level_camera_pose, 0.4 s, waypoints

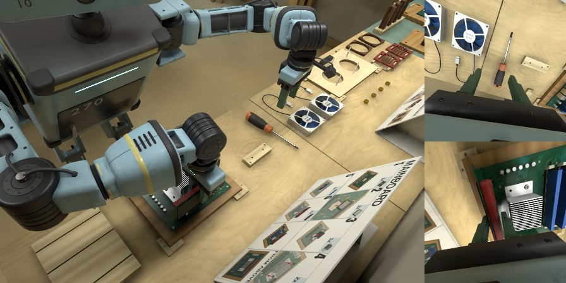R 19 651 404, 0 100 0, -68 0 73, 27. L 274 589 708, 0 100 0, -65 0 -76, 59. Base. Camera 721, 6 75 66, 100 -8 0
R505663351500600500432500573027 L569647427500600500435500424059 B500500500

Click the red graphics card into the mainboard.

R505659351500600500432500573027
